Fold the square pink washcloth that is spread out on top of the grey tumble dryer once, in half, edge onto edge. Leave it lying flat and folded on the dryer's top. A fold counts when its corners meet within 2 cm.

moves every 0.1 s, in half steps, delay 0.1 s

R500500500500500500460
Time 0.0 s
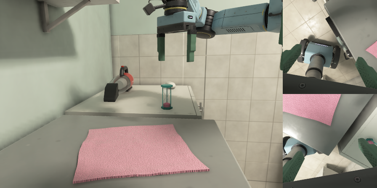C512 R527507406500600499442501581110e567474466 L553506297500600500442500582110e619463266

R499504491500494500460
R499510478500486500460
R498518457502472501460
R495528433501454503460
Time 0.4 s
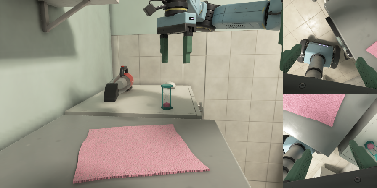C512 R527508404500600499438501579076e567468465 L553506297500600499442501582110e619463266

R495540416501442503500
R493550409499438502500
R494556411499436502500
R495562416499434502500
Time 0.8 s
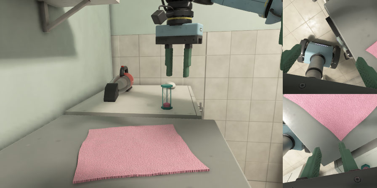C512 R526518385499600501410498544036e560446452 L553506297500600499442501582110e619463266

R497572429499436502500
R498578444499440502500
R498568463497450501500
R498550482497466501500
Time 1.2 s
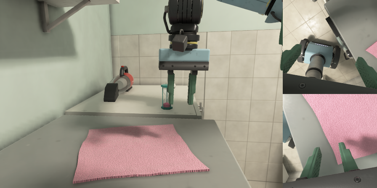C512 R526533372497600501400497501036e551443435 L553506297500600499442500582110e619463266

R500528494499480502500
hold
R500502500
hold
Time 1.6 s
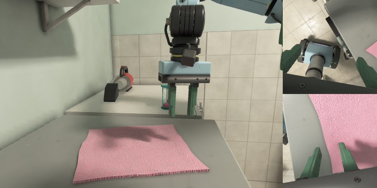C512 R526538370496600500401496488036e548446431 L553506297500600500442500582110e619463266

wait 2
R500502500
R500512500
R502528501
R502548501
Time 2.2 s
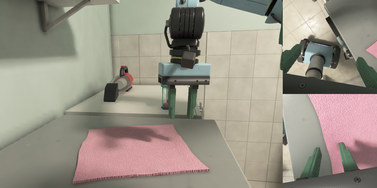C512 R526540370496600500401496489036e548446431 L553506297500600500442500582110e619463266

R501562503
R501566503
R502562501498500499500
R502550501
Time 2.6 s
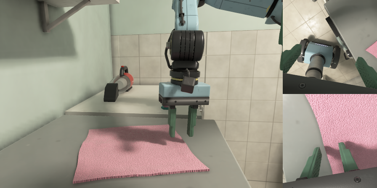C512 R526553371497600500401497489036e545451427 L553506297500600499442500582110e619463266

R500532500
R500518500
hold
R502508501
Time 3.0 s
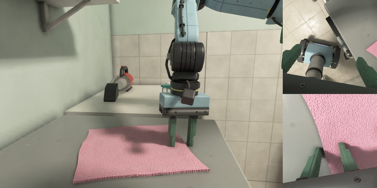C512 R526558371496600499401496489036e543454425 L553506297500600499442500582110e619463266

R502506501
hold
hold
R499506502501500498464
R492506499
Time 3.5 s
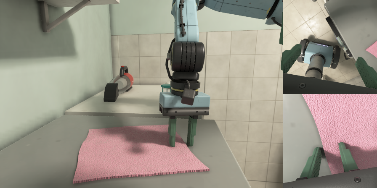C512 R526558371496600499401496489036e544454425 L553506297500600500442500582110e619464266

R484506499
R485506501
R489506502
R491506501
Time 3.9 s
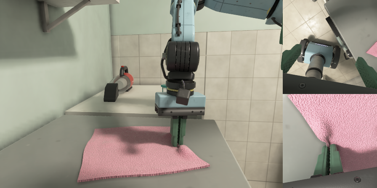C512 R524558370496600499401496489004e543454424 L553506297500600500442500582110e619463266

hold
hold
R499504502
R497496503500500500500
R495484503499500502500
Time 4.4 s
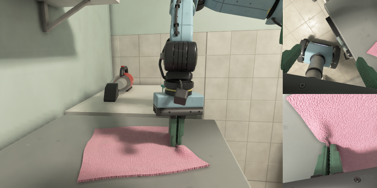C512 R523557370496600499401496489004e543454424 L553506297500600500442500582110e619463266

R489462501499500504500
R480440497498500506500
R464426494497500509500
R448422491499500510500
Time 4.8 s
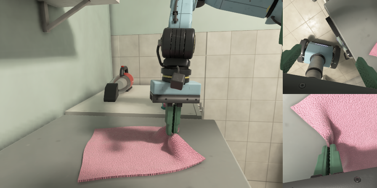C512 R519548370493600498401493489004e545451427 L553506297500600500442500582110e619463266

R428436488499500510500
R412458485498500512500
R404492484496500511500
R403522486496500511500
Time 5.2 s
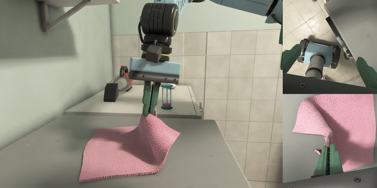C512 R506537367486599496402486489003e546447426 L553506297500600500442500582110e619463266

R412546487496500511500
R420558488497498514500
R435560493498498512500e484522435
R451554496497500509500e493494415
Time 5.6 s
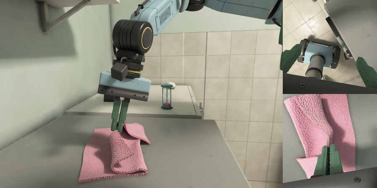C512 R485546364478597494403478489003e541455417 L553506297500600499442500582110e619463266

R464534500497500508500e499484422
R475516504498500506500e502488446
R485504506499500504500e503492473
Re501498492
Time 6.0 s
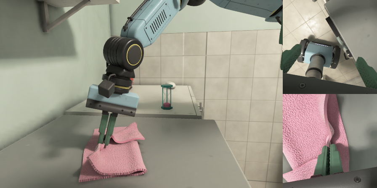C512 R478553364474596492404474490003e541454402 L553506297500600500442500582110e619463266

hold
hold
hold
hold
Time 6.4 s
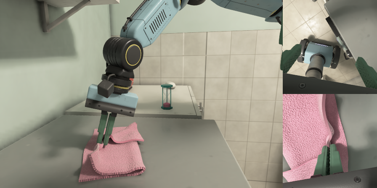C512 R478553365474596492404473490003e541453401 L553506297500600500442500582110e619464266

hold
hold
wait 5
R500500500499500502519
R498500499
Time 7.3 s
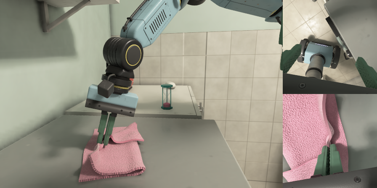C512 R478553365474596492404473490003e541453401 L553506297500600500442500582110e619464266

R494496498
R490490499
R492480497501500498500
R523460493502500494500e508470515
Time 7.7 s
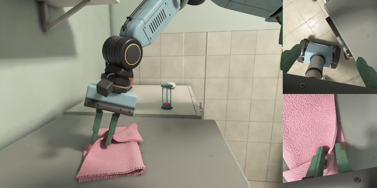C512 R477552364473596492404473490022e541453401 L553506297500600500442500582110e619464266

R556448490503500492500e514452532
R574476487503500492500e512468540
R575522492501500492500e502500532
R552548501e494524530
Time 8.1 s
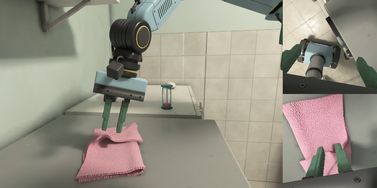C512 R486544362478597493403477489022e543447406 L553506297500600500442500582110e619463266

R527550513501500498500e494528525
R500532536
R480512552502500501500
R467502559
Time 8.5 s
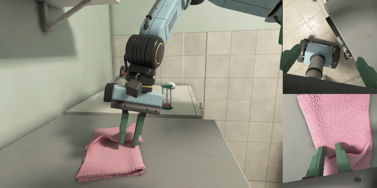C512 R494553364480598494403479489022e542452412 L553506297500600500442500582110e619463266

R462500557504500501500
R459500554e501512517
R457498553503500499500
R455494550503500499500
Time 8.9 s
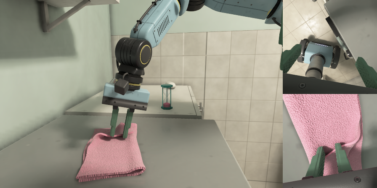C512 R486554376479598496403479489022e542455418 L553506297500600500442500582110e619464266

R454492550504502501500
R454492550e497508497
R455486546e496496482
R465472535501500504500e501484490
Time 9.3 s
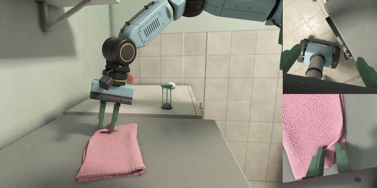C512 R475552389479598498403479489022e541458420 L553506297500600500442500582110e619463266

R479456525502500507500
R512444515501500503500
R544440508501500496500
R568448504
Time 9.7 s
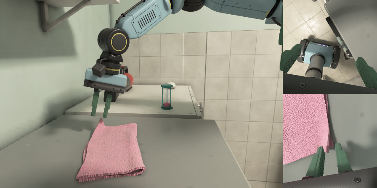C512 R471544394477597498403477489022e543453422 L553506297500600500442500582110e619463266

R575460504
R559476505501500498500
R539488505
R518498502
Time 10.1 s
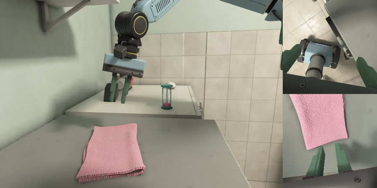C512 R485535395478598498403478488022e550441430 L553506297500600500442500582110e619463266

hold
hold
hold
hold
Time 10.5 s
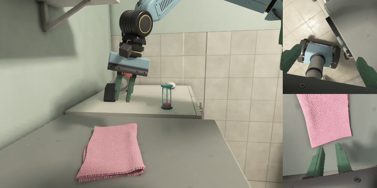C512 R488534395479598499403479488022e551440431 L553506297500600500442500582110e619463266

hold
hold
hold
hold
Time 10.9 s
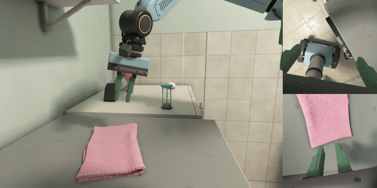C512 R488535395479598499403479488022e551440431 L553506297500600500442500582110e619463266

hold
hold
hold
hold
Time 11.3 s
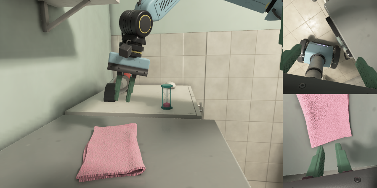C512 R488535395479598499403479488022e551440431 L553506297500600500442500582110e619463266

done
